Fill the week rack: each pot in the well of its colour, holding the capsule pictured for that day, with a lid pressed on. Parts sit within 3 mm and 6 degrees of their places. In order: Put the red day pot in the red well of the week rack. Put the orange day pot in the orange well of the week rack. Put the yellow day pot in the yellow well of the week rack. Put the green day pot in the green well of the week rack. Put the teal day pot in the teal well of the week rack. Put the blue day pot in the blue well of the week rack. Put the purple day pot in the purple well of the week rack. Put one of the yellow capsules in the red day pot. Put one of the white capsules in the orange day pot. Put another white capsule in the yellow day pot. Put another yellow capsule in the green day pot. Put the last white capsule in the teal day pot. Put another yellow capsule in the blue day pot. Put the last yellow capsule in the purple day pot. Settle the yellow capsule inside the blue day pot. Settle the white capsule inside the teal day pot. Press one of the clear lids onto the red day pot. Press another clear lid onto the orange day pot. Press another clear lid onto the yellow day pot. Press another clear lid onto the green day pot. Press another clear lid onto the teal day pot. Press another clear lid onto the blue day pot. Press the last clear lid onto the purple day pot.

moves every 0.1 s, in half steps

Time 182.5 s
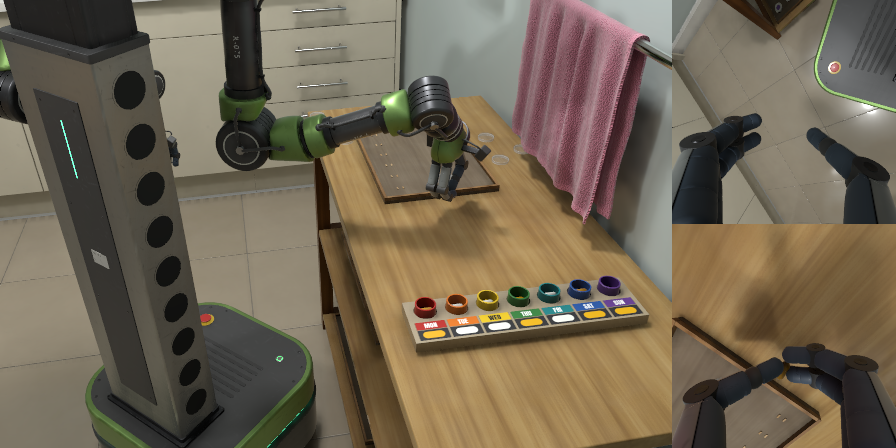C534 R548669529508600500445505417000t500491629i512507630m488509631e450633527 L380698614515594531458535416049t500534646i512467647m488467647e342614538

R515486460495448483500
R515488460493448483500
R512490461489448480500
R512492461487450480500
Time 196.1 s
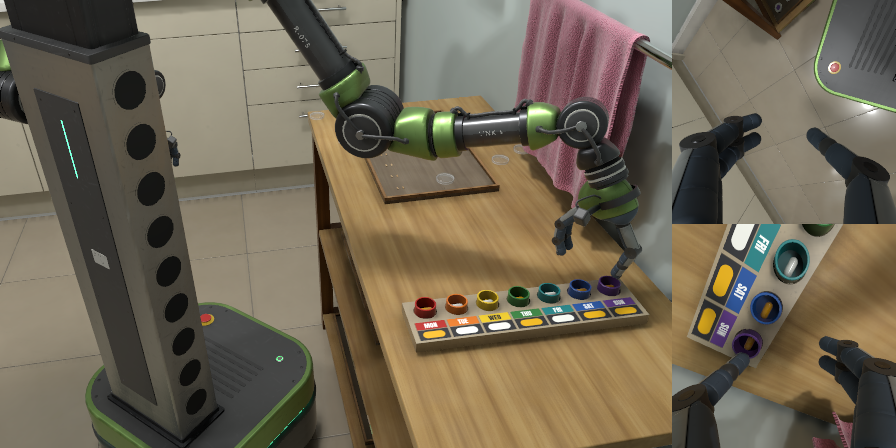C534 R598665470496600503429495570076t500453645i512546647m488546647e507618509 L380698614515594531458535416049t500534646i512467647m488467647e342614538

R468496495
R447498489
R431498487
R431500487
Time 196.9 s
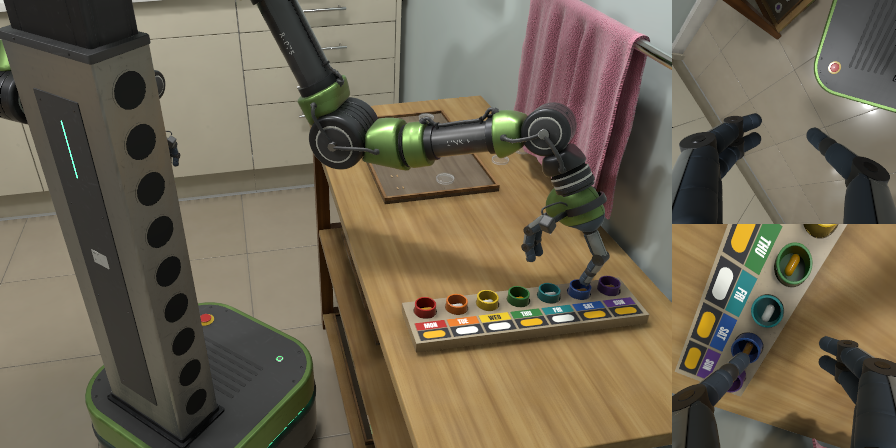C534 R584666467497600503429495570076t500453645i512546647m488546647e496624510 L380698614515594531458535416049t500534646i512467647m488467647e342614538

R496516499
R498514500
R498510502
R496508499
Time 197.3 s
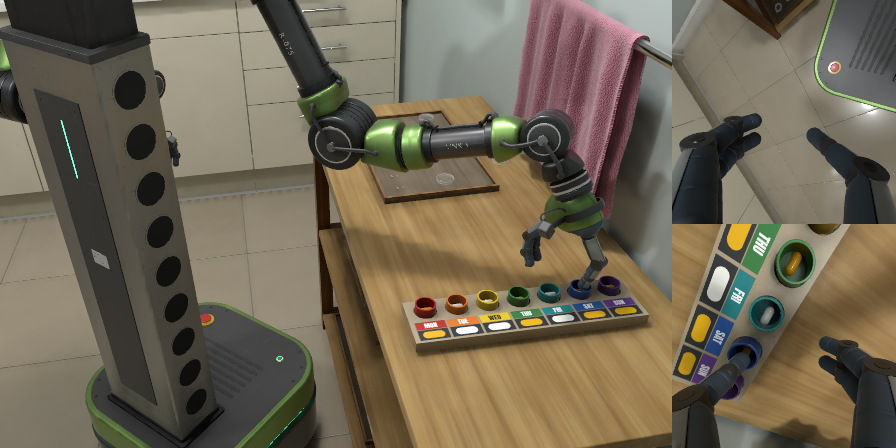C534 R584668467496600503429495570076t500453645i512546647m488546647e495625510 L380698613515594531458535416049t500534646i512467647m488467647e342614538

R494504499
R492502497
R492500497
hold
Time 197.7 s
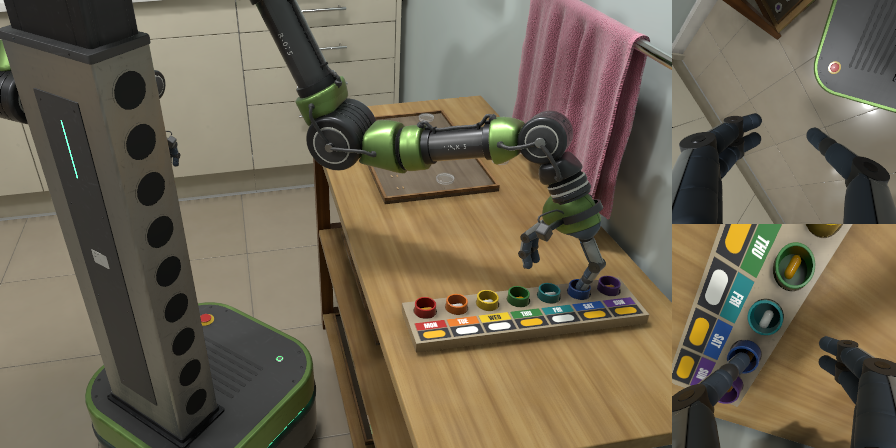C534 R583669466497600503429495570076t500453645i512546647m488546647e494625510 L380698614515594531458535416049t500534646i512467647m488467647e342614538

hold
R498494500
R498492502
R498488502
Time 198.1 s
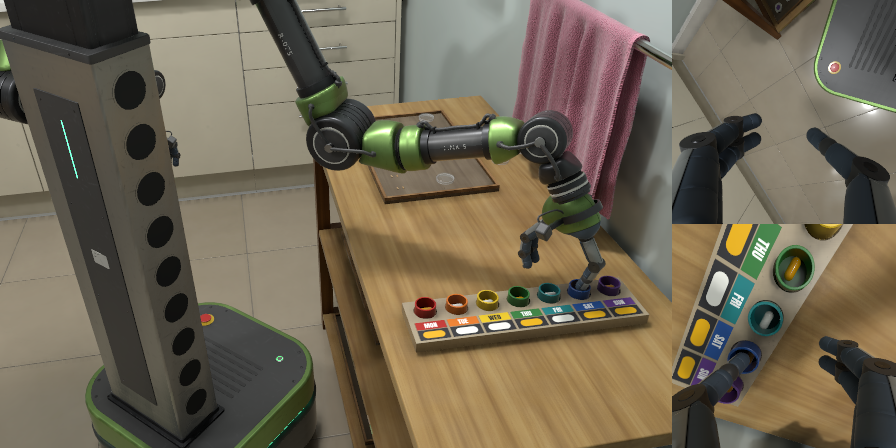C534 R583668466496600503429495570076t500453645i512546647m488546647e494625510 L380698614515594531458535416049t500534646i512467647m488467647e342614538

R498486502
R498482500
R500480500
R505480507
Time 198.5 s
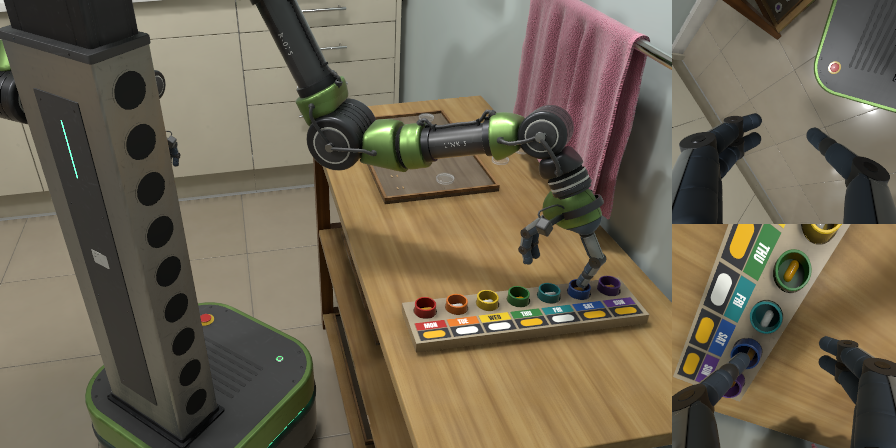C534 R583666466496600503429495570076t500453645i512546647m488546647e495625510 L380698614515594531458535416049t500534646i512467647m488467647e342614538

R510484512
R510490512
hold
hold
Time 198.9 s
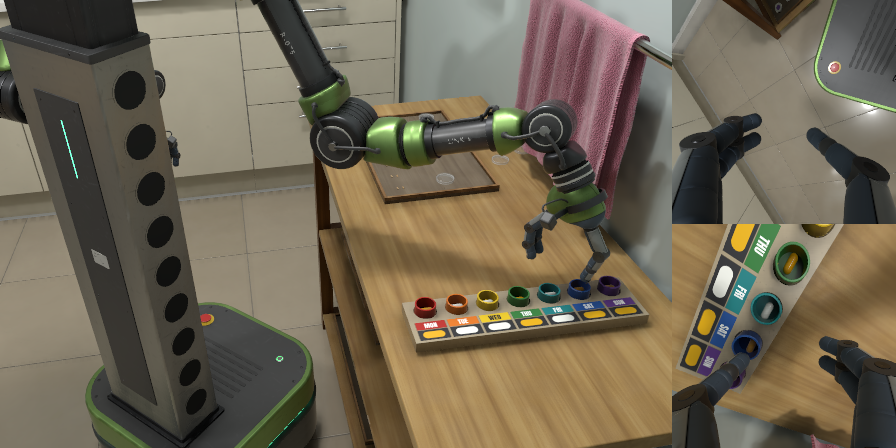C534 R585665468496600503429495570076t500453645i512546647m488546647e496624510 L380698614515594531458535416049t500534646i512467647m488467647e342614538

hold
R498498502
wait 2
R491500503
R486502502
R484508501
R488514502
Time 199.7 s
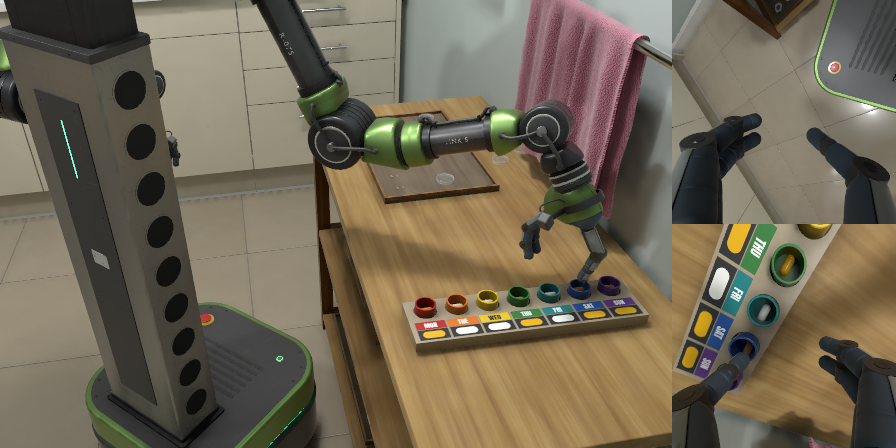C534 R583665468496600503429495570076t500453645i512546647m488546647e495625511 L380698614515594531458535416049t500534646i512467647m488467647e342614538

R494516501
R498516502
R500512500
R500510500
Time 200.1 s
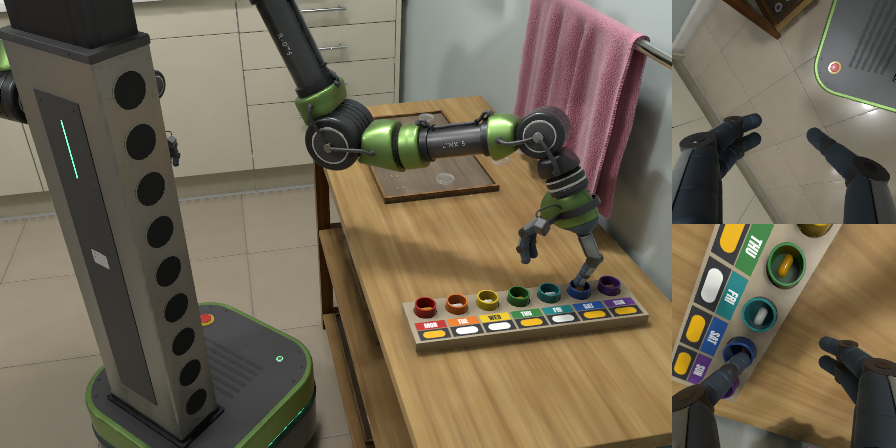C534 R583668468496600503429495570076t500453645i512546647m488546647e494625511 L380698614515594531458535416049t500534646i512467647m488467647e342614538

R498506500
R498504498
R499504496
R499504494
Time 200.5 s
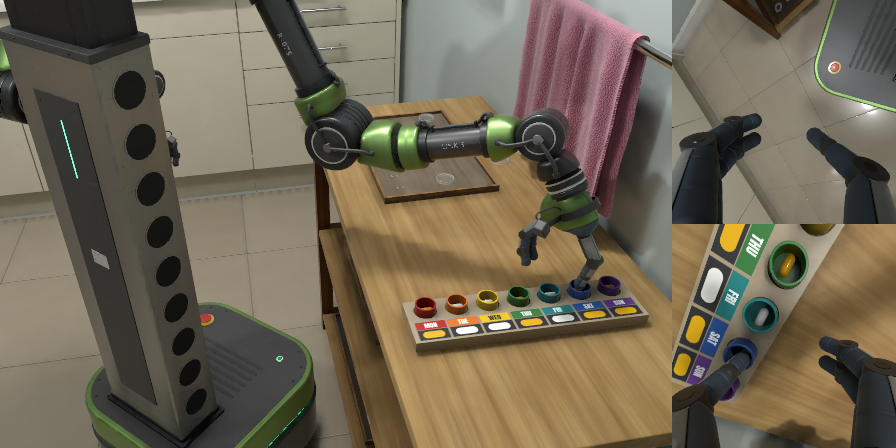C534 R583668468497600503429496570076t500453645i512546647m488546647e494625511 L380698614515594531458535416049t500534646i512467647m488467647e342614538

R499502494502500500500
R499502494
R499502494
hold
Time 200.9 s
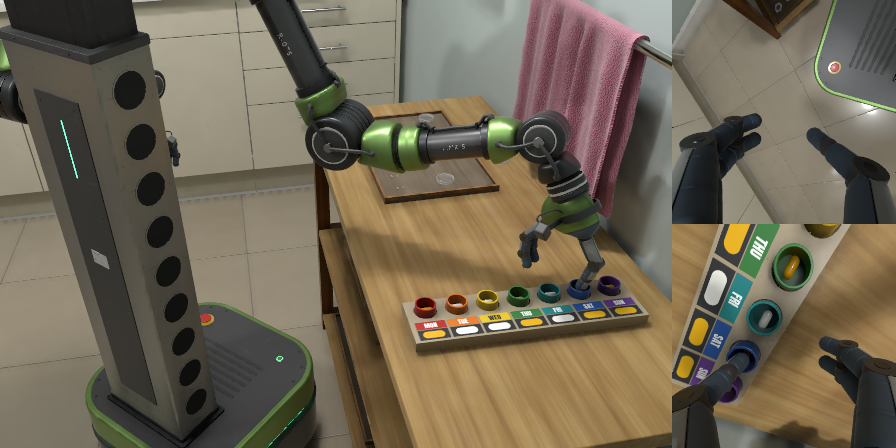C534 R583669466497600503429495570077t500452645i512546647m488546647e494625510 L380698613515594531458535416049t500534646i512467647m488467647e342614538

hold
R498500498
hold
R498498500
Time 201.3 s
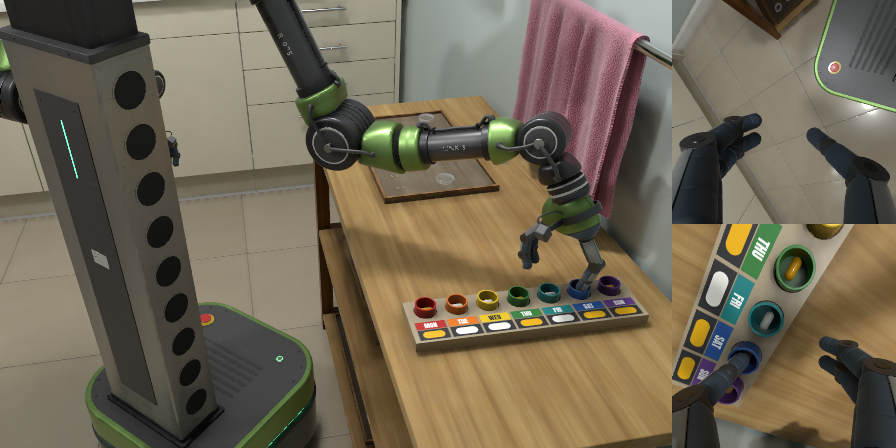C534 R583669466497600504429495570076t500452645i512546647m488546647e494625510 L380698614515594531458535416049t500534646i512467647m488467647e342614538

Rt500501501
hold
R498496500
Rt500501500
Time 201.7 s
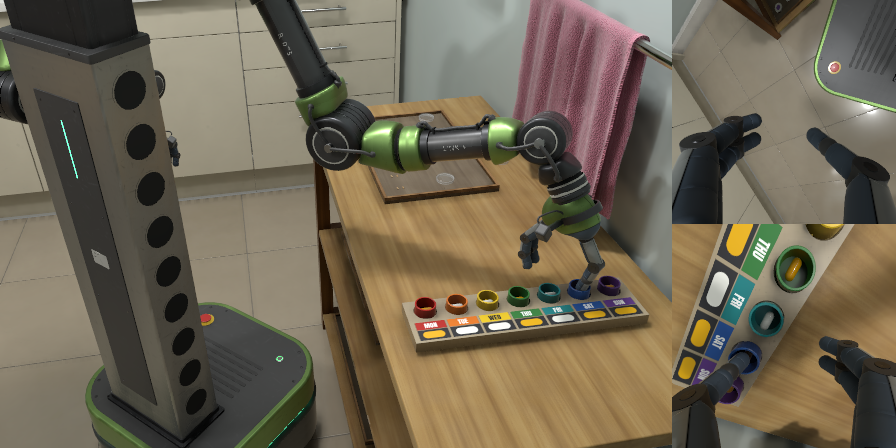C534 R583669466497600504429495570076t500453646i512546647m488546647e494625510 L380698614515594531458535416049t500534646i512467647m488467647e342614538

R498496500
R498494502
R498492502
R498488502
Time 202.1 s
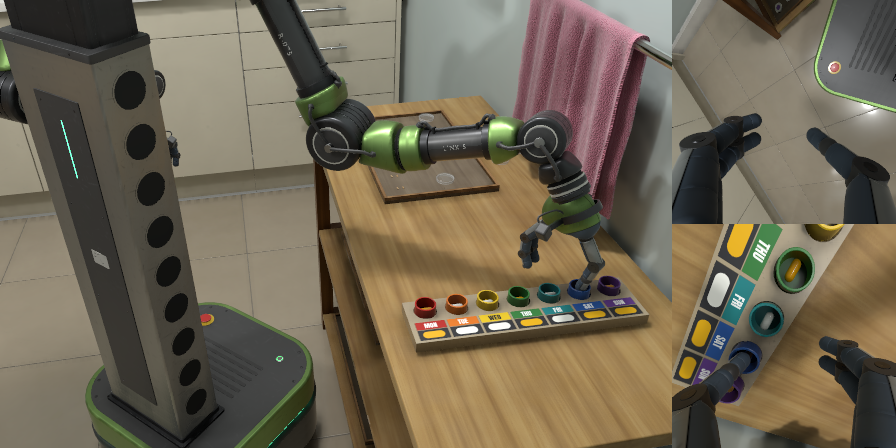C534 R583668466497600504429495570075t500453646i512546647m488546647e494625510 L380698613515594531458535416049t500534646i512467647m488467647e342614538

R498484502
R500480502t500499500
R505482507
R510484512
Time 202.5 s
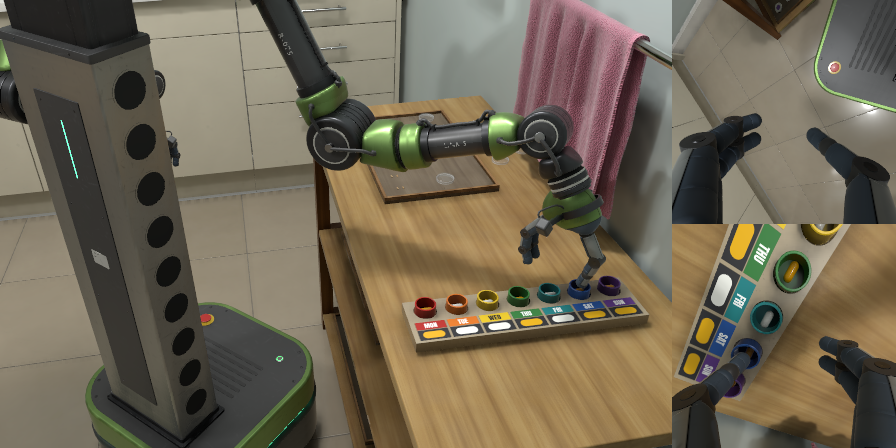C534 R583666466497600504429495570076t500453646i512546647m488546647e495625510 L380698614515594531458535416049t500534646i512467647m488467647e342614538

R510490512
hold
hold
hold
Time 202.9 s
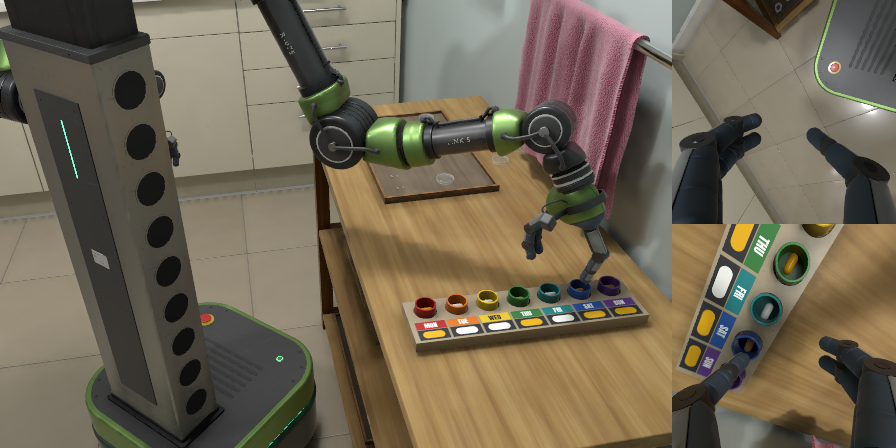C534 R585665467497600504429495570076t500453646i512546647m488546647e496624510 L380698614515594531458535416049t500534646i512467647m488467647e342614538

hold
R484496497
R468496495
R447498491
R433498489
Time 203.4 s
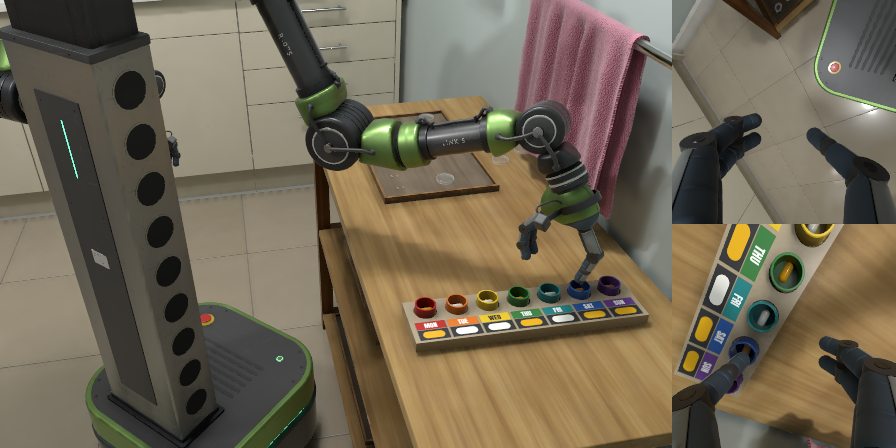C534 R581665467497600504429495570076t500453646i512546647m488546647e493625511 L380698614515594531458534416049t500534646i512467647m488467647e342614538

R431500489
R439502490
R458510495
R476514496
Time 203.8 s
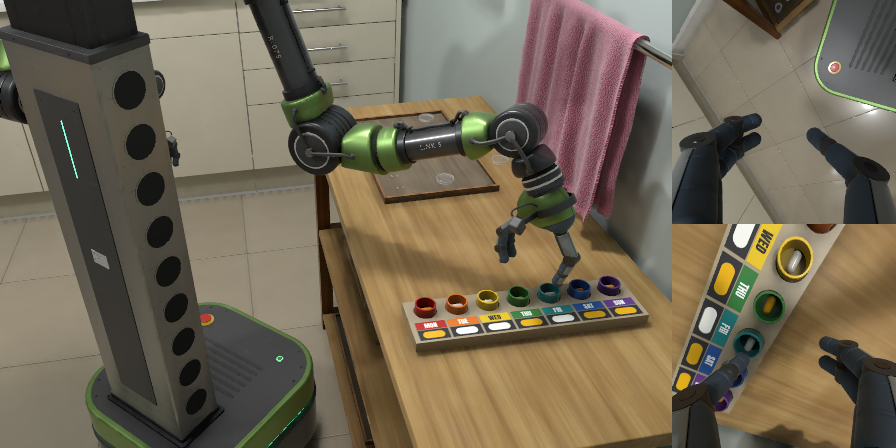C534 R573665465497600504429495570076t500453646i512546647m488546647e486628512 L380698614515594531458535416049t500534646i512467647m488467647e342614538

R490518498
R496516499
R498514502
R498510502
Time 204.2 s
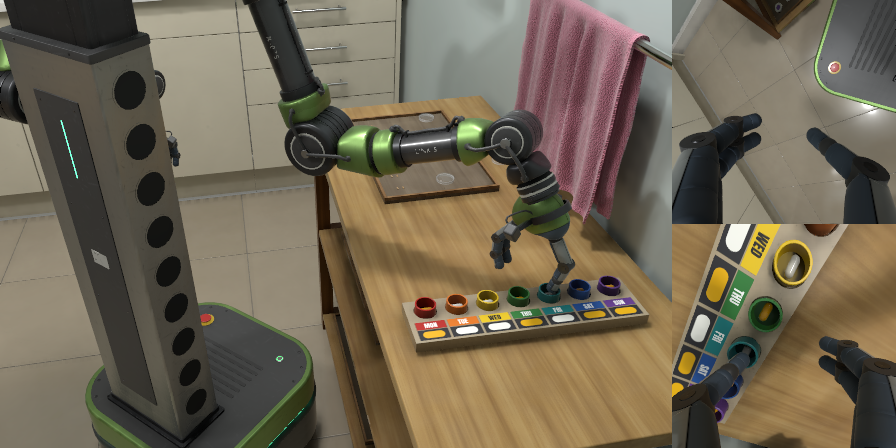C534 R571668465497600504429495570076t500453646i512546647m488546647e485629512 L380698613515594531458535416049t500534646i512467647m488467647e342614538

R498506500
R496502497
R495500495
R495500495
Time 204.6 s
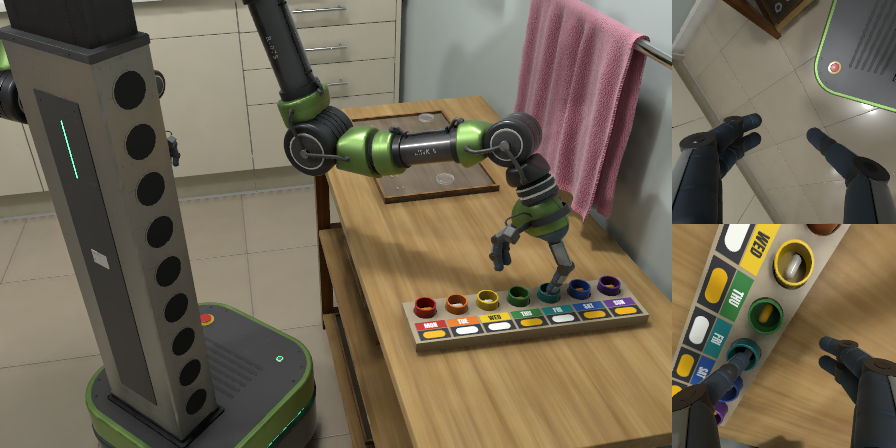C534 R571669465497600504429495570077t500452646i512546647m488546647e484629512 L380698613515594531458535416049t500534646i512467647m488467647e342614538

Rt500501499
hold
hold
R498498500
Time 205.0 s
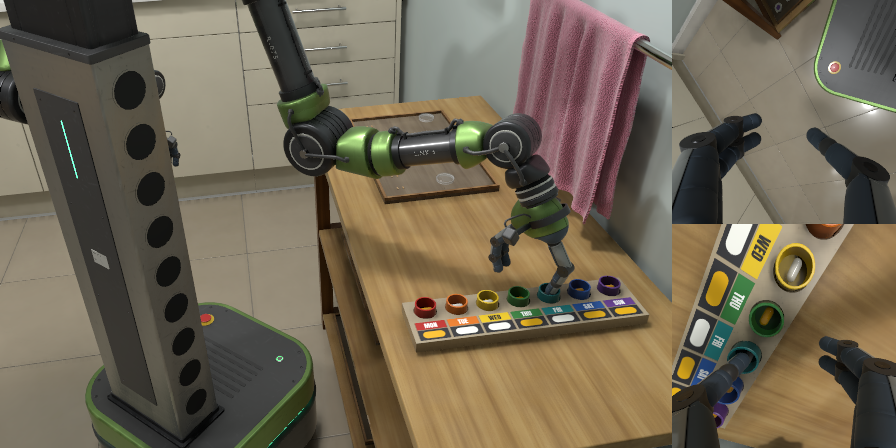C534 R570669464497600504429495570076t500453645i512546647m488546647e484629512 L380698613515594531458535416049t500534646i512467647m488467647e342614538

R498496500
hold
R498494502t500500501
hold
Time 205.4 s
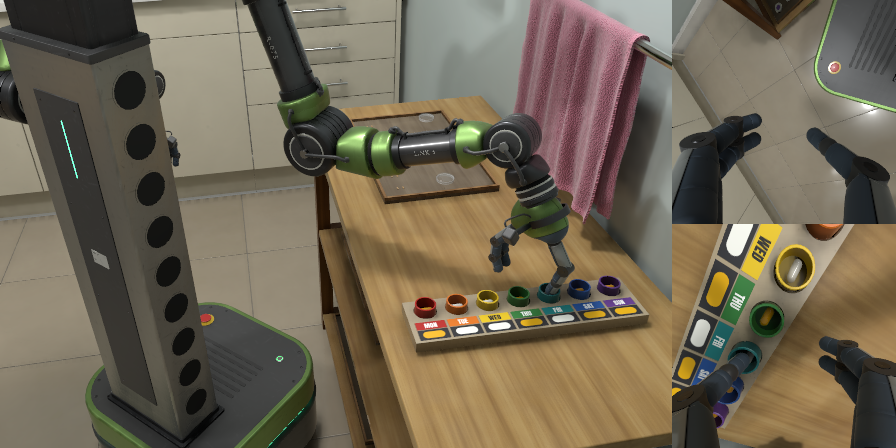C534 R570669464497600504429495570076t500453645i512546647m488546647e484629512 L380698613515594531458535416049t500534646i512467647m488467647e342614538

R498494502
hold
R498492502
R500490500
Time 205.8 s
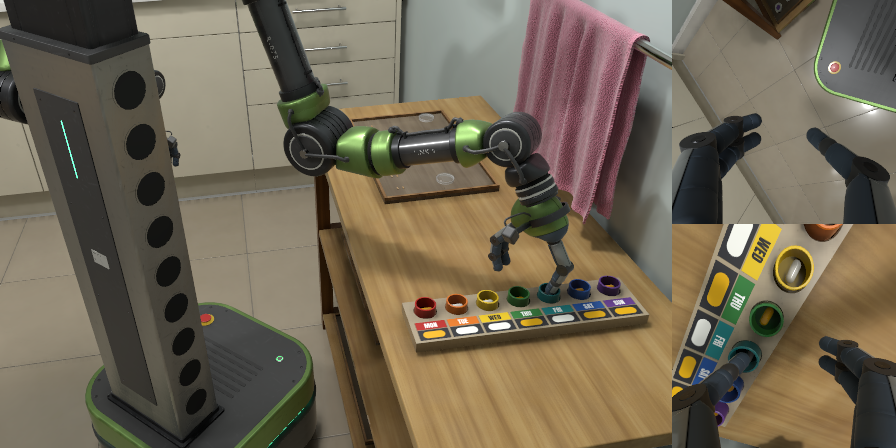C534 R570668464497600504429495570076t500453646i512546647m488546647e484629512 L380698613515594531458535416049t500534646i512467647m488467647e342614538

R500484500
R502480502
R505480507
R510484514
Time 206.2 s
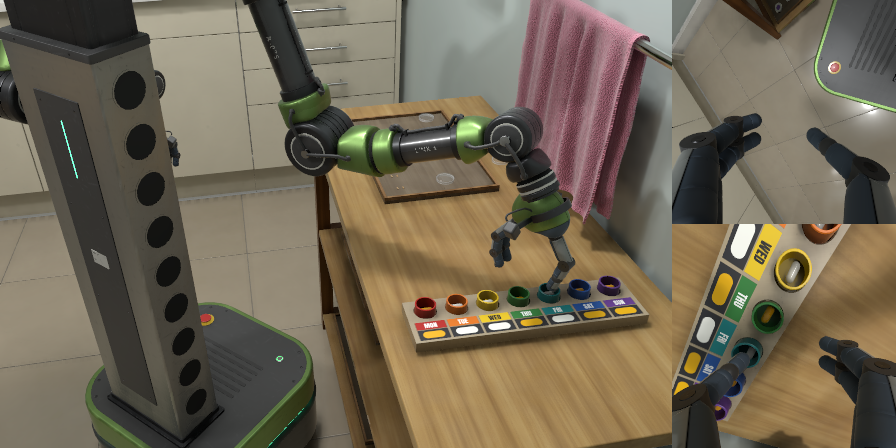C534 R571666464497600504429495570076t500453646i512546647m488546647e485629512 L380698613515594531458535416049t500534646i512467647m488467647e342614538

hold
hold
R501496504
hold
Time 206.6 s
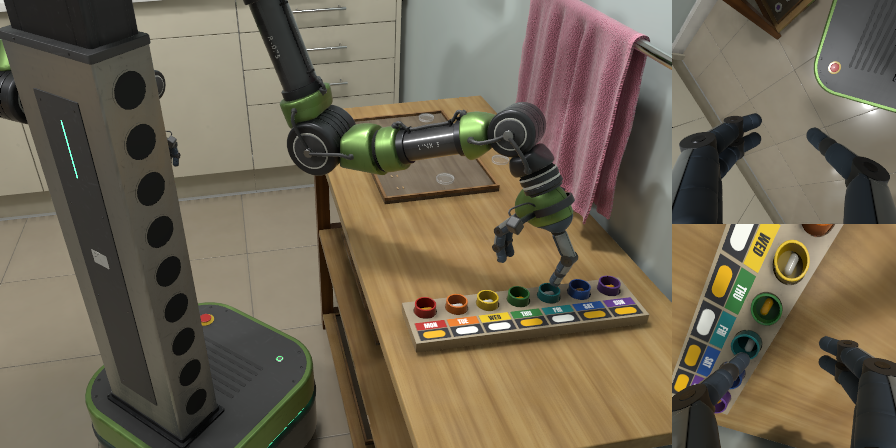C534 R572665466497600504429495570076t500453646i512546647m488546647e486628512 L380698613515594531458535416049t500534646i512467647m488467647e342614538

hold
R492500501
R486502502
R484508501
R488514500
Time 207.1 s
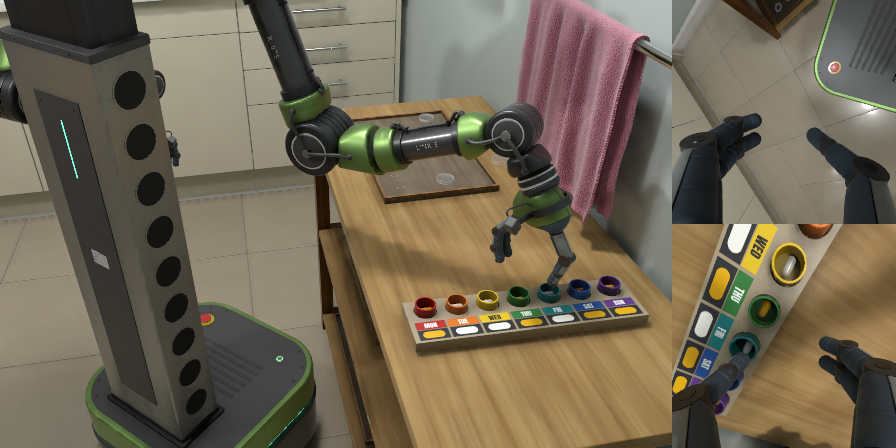C534 R571665466497600504429495570076t500453646i512546647m488546647e485629513 L380698613515594531458535416049t500534646i512467647m488467647e342614538

R494516501
R498516500
R500512502
R498510502
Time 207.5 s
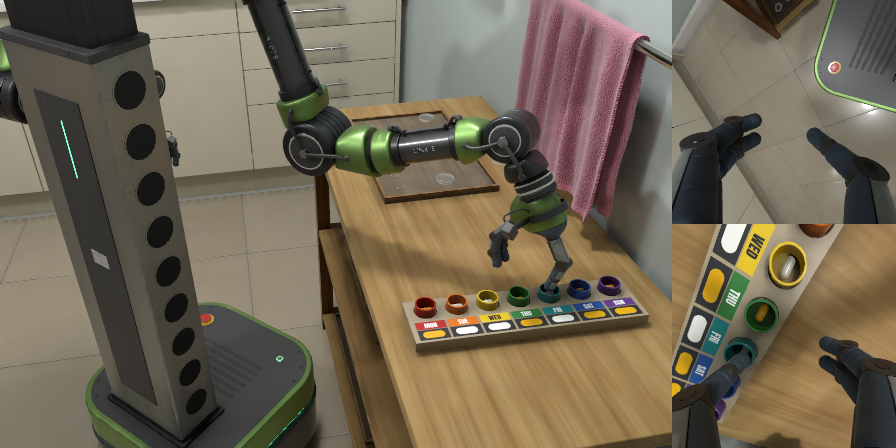C534 R570668466497600504429495570076t500453646i512546647m488546647e484629513 L380698613515594531458535416049t500534646i512467647m488467647e342614538

R498506502
R498504500500502500500
R501502496500504500500
R501502494
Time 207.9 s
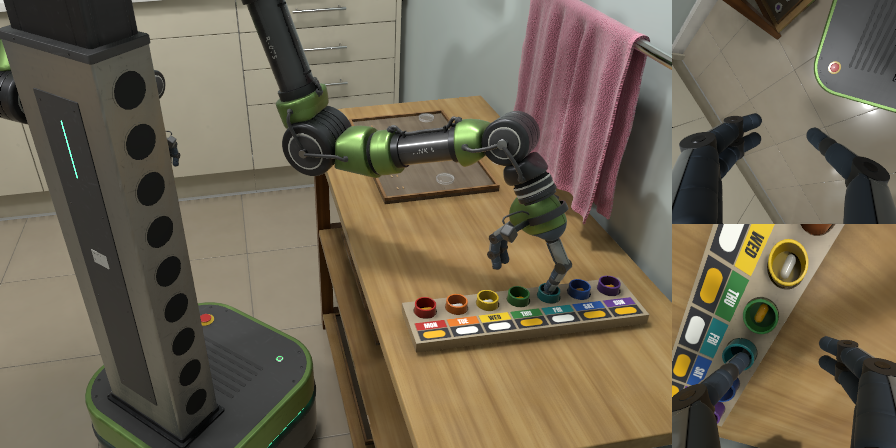C534 R570669466497600504429495571076t500452646i512546647m488546647e484629513 L380698614515594531458535416049t500534646i512467647m488467647e342614538

R501500492500504500500
R501500492
R501500494500504500500
Rt500501499
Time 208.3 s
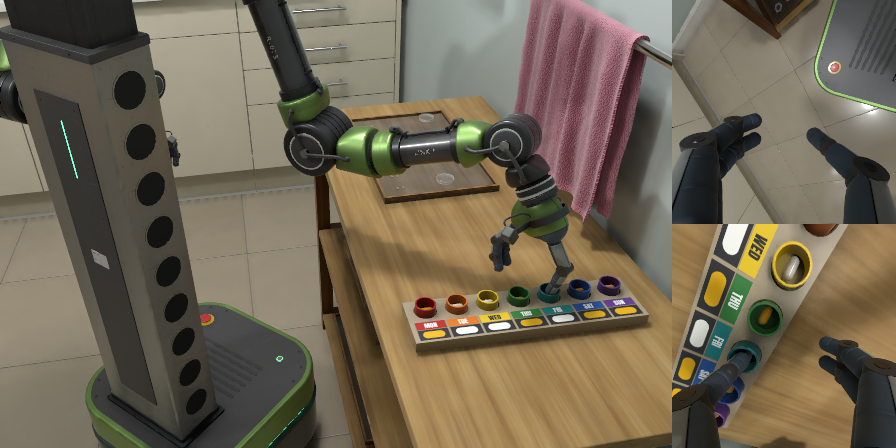C534 R571669464497600504431495572076t500453646i512546647m488546647e484629512 L380698613515594531458535416049t500534646i512467647m488467647e342614538

R500498498
R500498500
hold
hold
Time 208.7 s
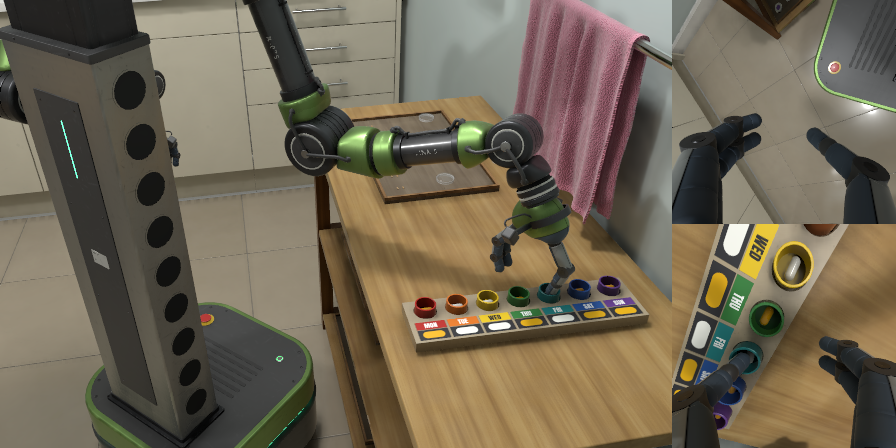C534 R571669464497600504431495572075t500454645i512546647m488546647e485629512 L380698613515594531458535416049t500534646i512467647m488467647e342614538

R498496500t500499501
hold
R498494500
hold
R498494502
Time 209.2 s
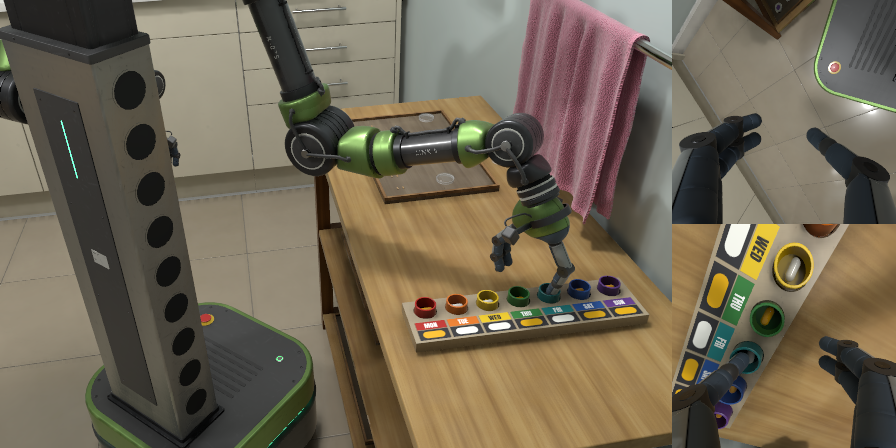C534 R571669464497600504431495572076t500453646i512546647m488546647e485629512 L380698613515594531458535416049t500534646i512467647m488467647e342614538

R498494502
R498492502
R498490502
R498484502
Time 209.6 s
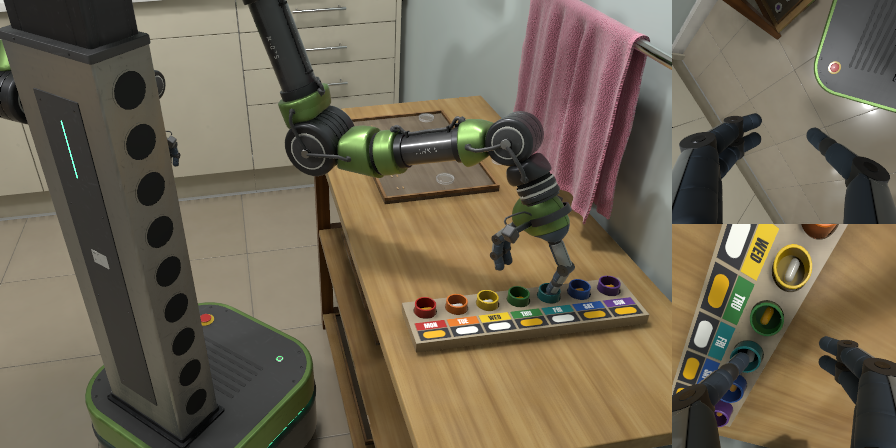C534 R571668464497600504431495572076t500453646i512546647m488546647e485629512 L380698613515594531458535416049t500534646i512467647m488467647e342614538

R500480502
R505480507
R510484512
R510490512
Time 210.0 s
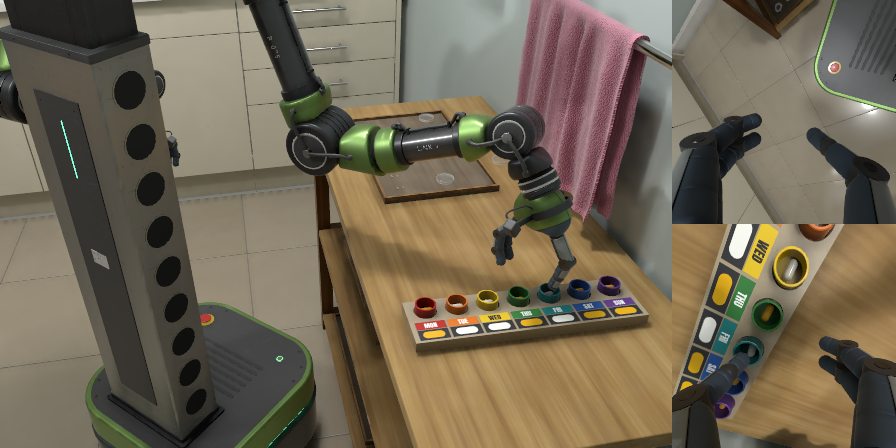C534 R571665464497600504431495572076t500453646i512546647m488546647e486628512 L380698613515594531458535416049t500534646i512467647m488467647e342614538

R507494509
hold
hold
hold
R489500502
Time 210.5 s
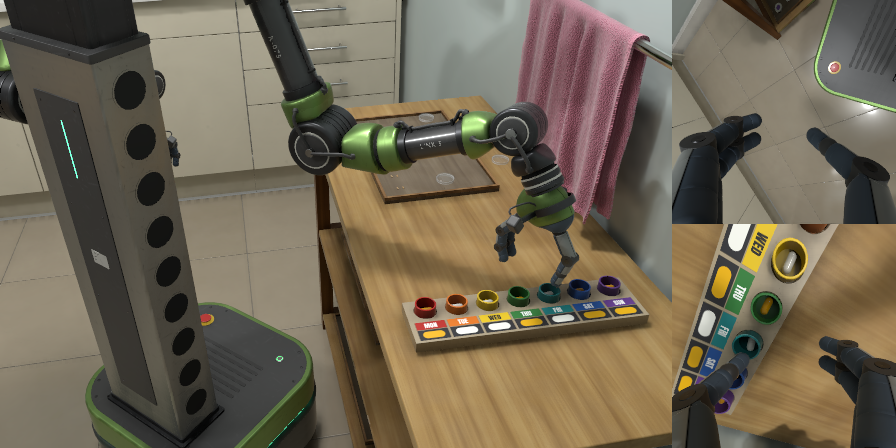C534 R572665466497600504431495572076t500453646i512546647m488546647e486628512 L380698613515594531458535416049t500534646i512467647m488467647e342614538

R481504503
R479510503
R486514502
R492516501
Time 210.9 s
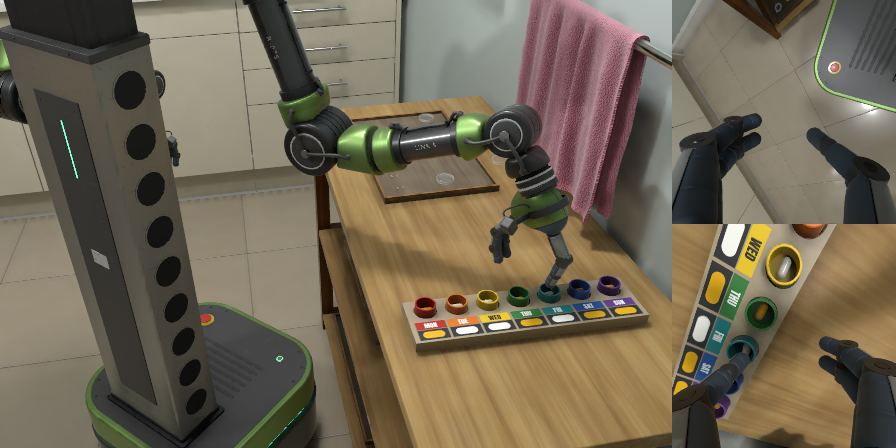C534 R570666466497600504431495572076t500453646i512546647m488546647e484629513 L380698613515594531458535416049t500534646i512467647m488467647e342614538

R496514501
R498512502
R500508502500502500500
R503506505500512500500
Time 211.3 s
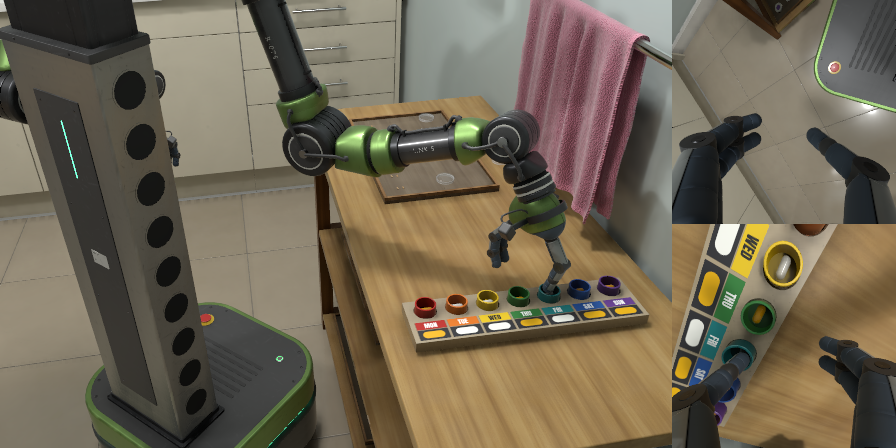C534 R570668466497600504431495573076t500453646i512546647m488546647e484629513 L380698613515594531458535416049t500534646i512467647m488467647e342614538

R505502507500522500500
R509500510500532500500
R511500510500534500500
R509500508500526500500
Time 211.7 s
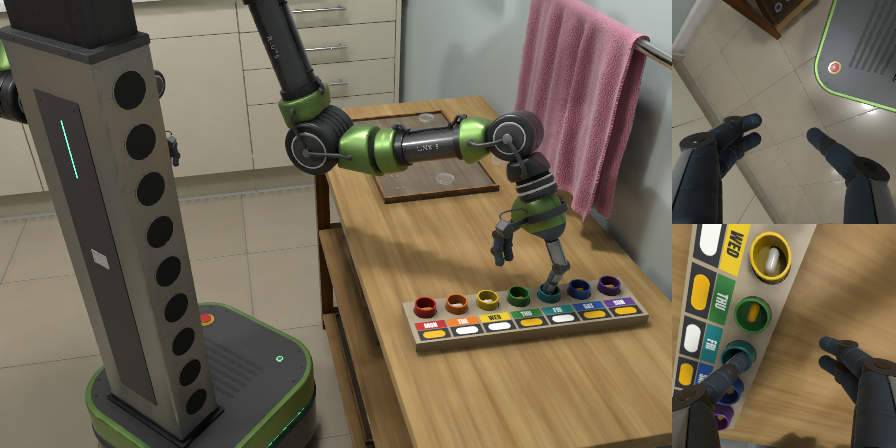C534 R571669467497600504440495580076t500453646i512546647m488546647e485629513 L380698613515594531458535416049t500534646i512467647m488467647e342614538

hold
hold
R502498502t500501499
R502496500
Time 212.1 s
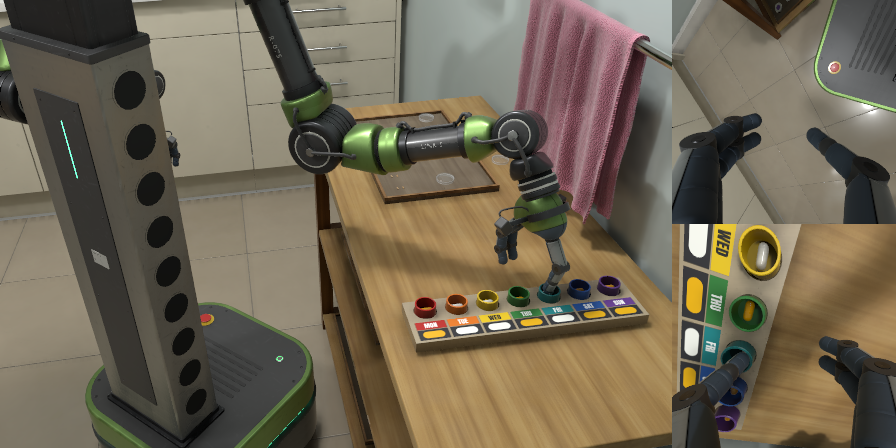C534 R572669467498600504447495585076t500453646i512546647m488546647e486628513 L380698613515594531458535416049t500534646i512467647m488467647e342614538

R502494500
R500490500
R498486502
R498482502t500499501
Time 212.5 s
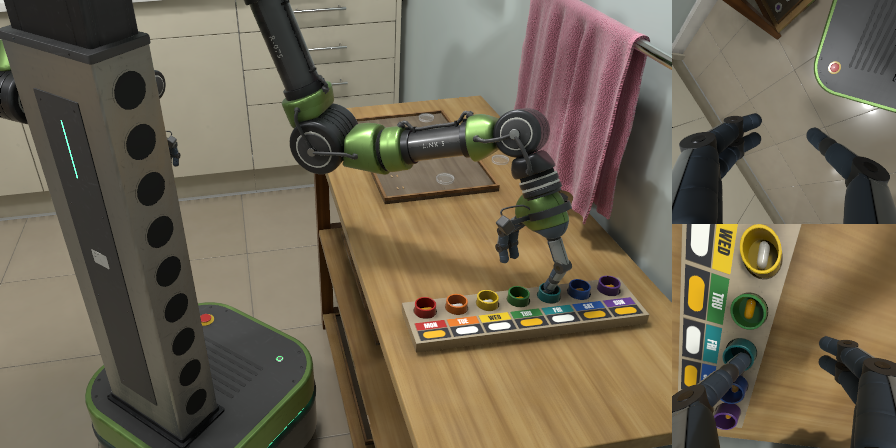C534 R572668467497600504447495585075t500454645i512546647m488546647e487628513 L380698613515594531458535416049t500534646i512467647m488467647e342614538

R500480500
R506482499
R512484498
R512490500
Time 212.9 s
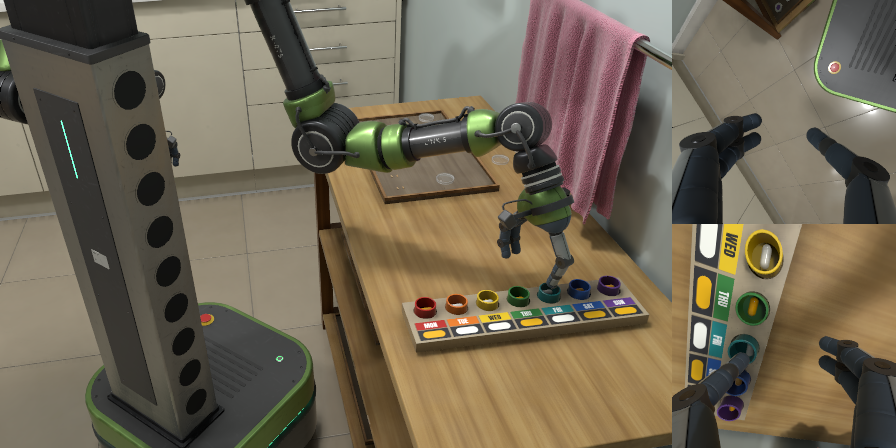C534 R573665467498600504447495585076t500453646i512546647m488546647e488628513 L380698614515594531458535416049t500534646i512467647m488467647e342614538

hold
hold
hold
hold
R496492513500502500500t500507493i500492491m500492491
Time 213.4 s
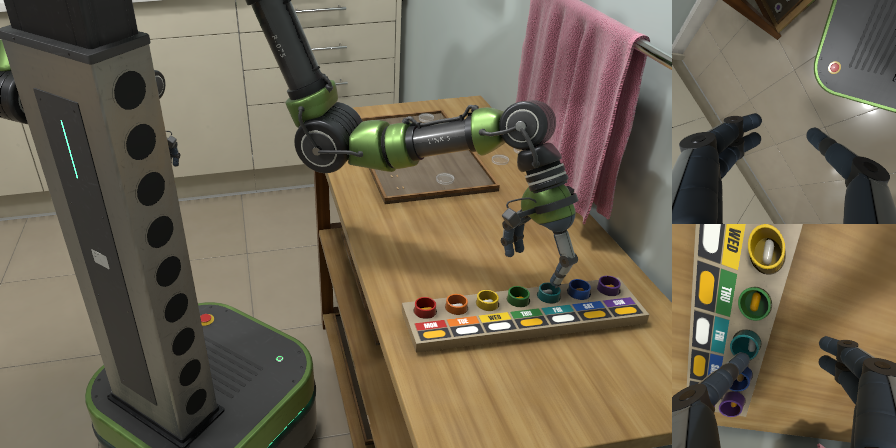C534 R574665467497600504447495585076t500453646i512546647m488546647e489627512 L380698614515594531458535416049t500534646i512467647m488467647e342614538

R491488529t500511488i500488487m500488487
R483480556498504500500t500513485i500487486m500488486
R477476579498504500500t500506496i500499500m500499500
R468476608498506500500t500507498i500496499m500496499
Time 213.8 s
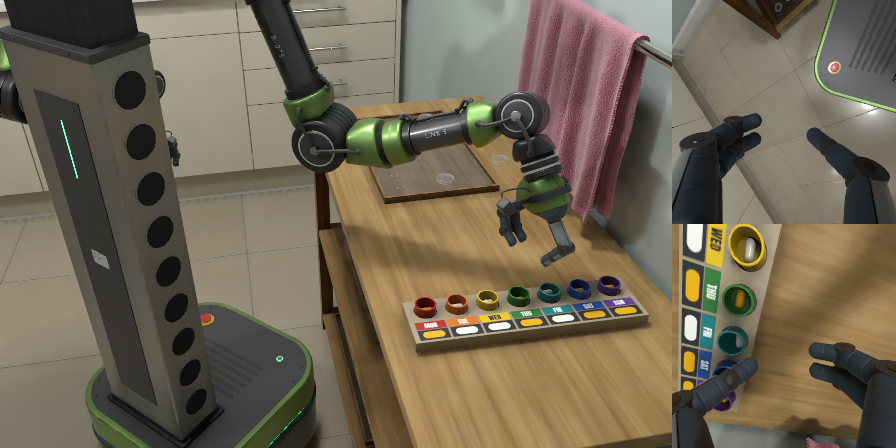C534 R572663473498600504448496586050t500466633i512533634m488533634e487629515 L380698613515594531458535416049t500534646i512467647m488467647e342614538

R463478630t500502498i500499499m500499499
R460484645500504500500t500505497i500495497m500495497
R459490651t500509496i500493497m500493497
R459494653t500499498i500500497m500500497
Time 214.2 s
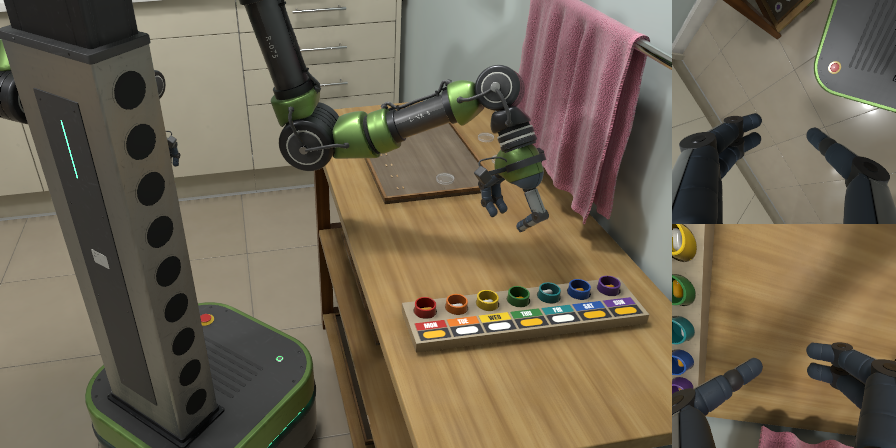C534 R567660494498600503450497587040t500472631i512529633m488529633e479631522 L380698614515594531458535416049t500534646i512467647m488467647e341614538

R457496653500498500500t500497499i500501498m500501498
R457498653
R456502655500496500500i500501499m500501499
R457506653500494500500
